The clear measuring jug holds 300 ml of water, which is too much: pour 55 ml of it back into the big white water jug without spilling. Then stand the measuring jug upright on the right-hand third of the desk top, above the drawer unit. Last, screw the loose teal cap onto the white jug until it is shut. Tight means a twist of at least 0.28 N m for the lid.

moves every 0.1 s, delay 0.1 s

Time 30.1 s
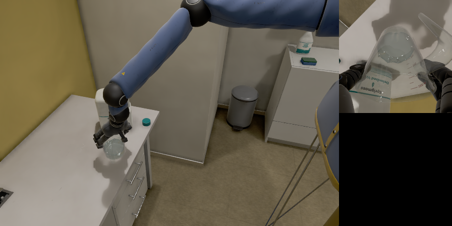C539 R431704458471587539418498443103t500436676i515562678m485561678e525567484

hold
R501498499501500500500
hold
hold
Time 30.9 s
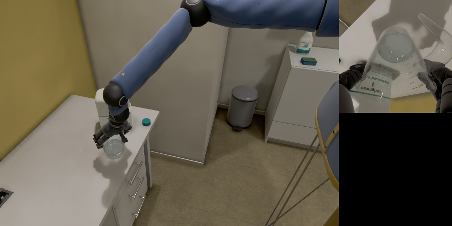C539 R431704458471587539418498443103t500436676i515563678m485561678e524567483

R501491498
R501484499
R501475499
R501470499e501483505
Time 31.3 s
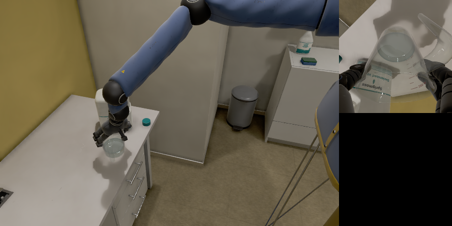C539 R431699459471587539418498443103t500436676i515562678m485561678e525564485

R500462499498500500500e503478509
R500458500495500499500
R501458502490500498500
R501462504487500498500e518482532
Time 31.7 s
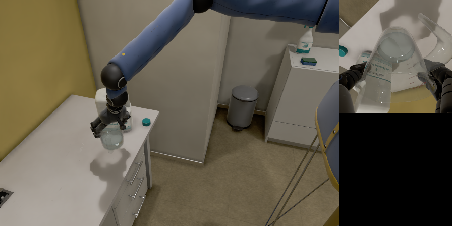C539 R431684459471590533418495443103t500436676i515563678m485561678e529554493

R500465506485500498500e520486534
R500468505484500498500e520492533
R500469505484500498500e520493531
R501473504484500498500e520498529
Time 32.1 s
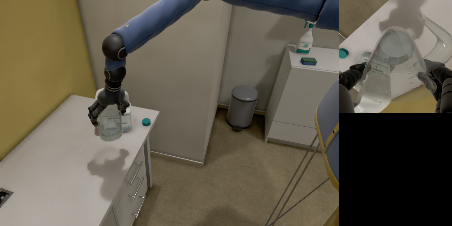C539 R431671461474596513418485445103t500436676i515562678m485561678e537548506

R500471505484500498500e520499527
R500471507484500498500e519501525
R499473513484500498500e519503524
R498474518484500499500e519504523
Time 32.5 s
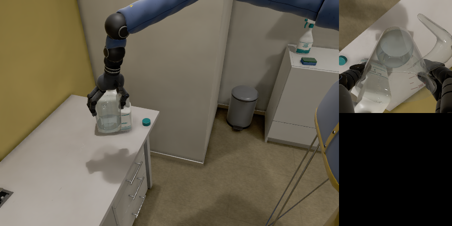C539 R431660464476597492417475449103t500436676i515562678m485561678e546547517

R498480524485500499500e518508521
R498481529486500499500e516509518
R498483529487500499500e513509515
R498485526488500499500e510508512
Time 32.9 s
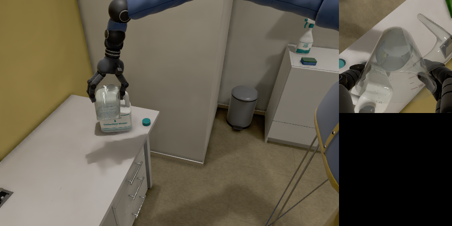C539 R430653475478594473417467455103t500436676i515562678m485561678e553549526

R498488522489500499500e506507507
R499491518491500499500e503508504
R499490515493500499500e500506502
R500491512494500500500e500504500
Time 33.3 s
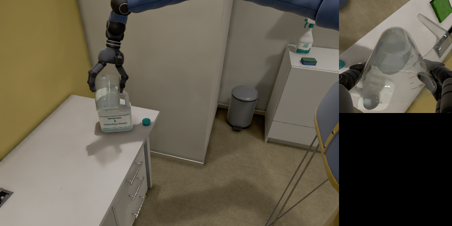C539 R429649484479590461417463459103t500436676i515562678m485561678e556550529

R501494508496500500500
R501494506497500500500
hold
hold
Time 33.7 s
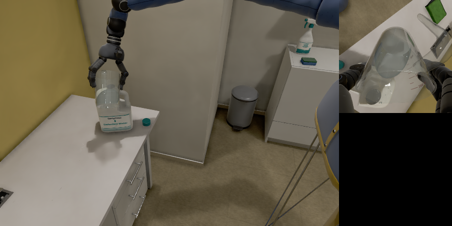C539 R429648487479588457417461461103t500436676i515562678m485561678e557550530

hold
hold
R501497499
R501497499499500500500
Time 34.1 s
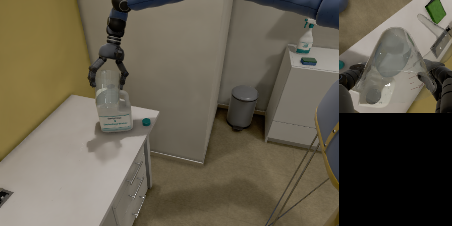C539 R429648486479588457417461461103t500436676i515562678m485561678e557550530

hold
hold
R501499500498501500500
R501500501497501499500
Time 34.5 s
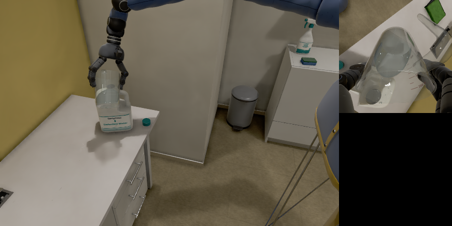C539 R428648487479587456417460462103t500436676i515562678m485561678e557551530

R502502502496500499500
R501503502496500500500
R501504502495500500500
R501502502494500499500
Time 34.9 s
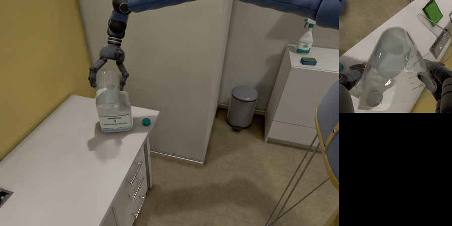C539 R429651488479585451416459464103t500436676i515562678m485561678e557554530

R500499502494500499500
R501496501495500500500
R501495500495500500500
R502495500495500499500
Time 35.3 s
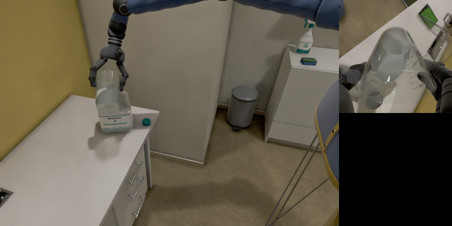C539 R428650489480581445416457467103t500436676i515562678m485561678e557556530

R501495500495500499500t500530499m500474498
R501495501495500500500
R501496501496500500500
R501496500497500500500
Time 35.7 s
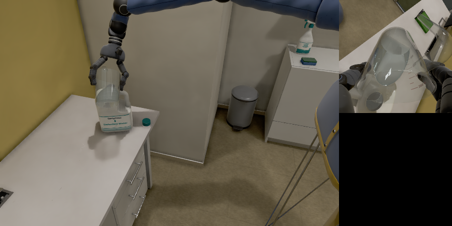C539 R428650489481578440415456470103t500436676i515562678m485561678e557558530

R501495499497500500500
R502496499
R502496500498500499500
R501497499498500499500
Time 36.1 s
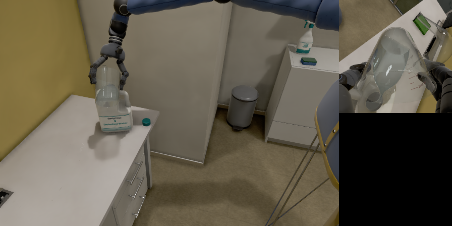C539 R428649490481576438415455471103t500436676i515562678m485561678e557558530

hold
R501498499499500500500
hold
hold
